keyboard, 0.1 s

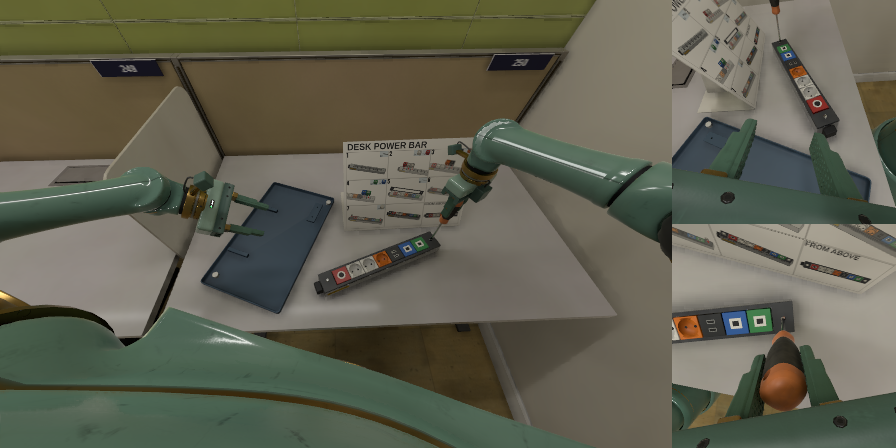R 313 471 386, 1 100 1, 86 -1 50, 33. L -179 426 318, 81 57 12, -7 30 -95, 55. Base. Head 16 54. Camera 1425, 0 81 58, 100 0 0

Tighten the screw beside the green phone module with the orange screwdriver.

R> d1 w1 e12 j1 x10
